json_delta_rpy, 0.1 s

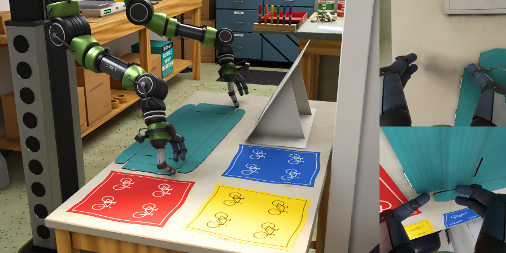R 536 -355 10, 35 22 -91, -3 97 22, 44, tips 0 -32 130, 12 29 130, -12 29 130. L 552 314 26, 35 15 -92, 0 -99 -16, 99, tips 0 59 145, 12 -57 147, -12 -58 146. Base. Camera 1026 -1644 621, -31 89 -34, 95 33 -1

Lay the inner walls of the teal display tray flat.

{"right": {"position": {"x": -4.3, "y": 0.9, "z": -0.2}, "grip": 0.36}, "left": {"position": {"x": -5.8, "y": 0.8, "z": 0.0}}}
